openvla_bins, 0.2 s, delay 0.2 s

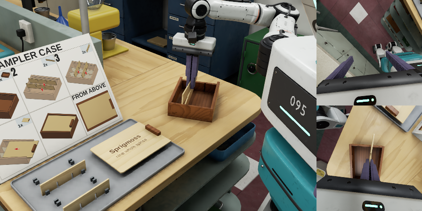R 109 -72 1143, -2 85 52, -94 -19 28, 3. L 225 140 365, -1 85 53, -23 -51 83, 128. Base. Camera 638, 1 -85 -53

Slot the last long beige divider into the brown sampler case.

135 132 136 128 127 127 0 128 128 128 128 128 128 255 128 128 128
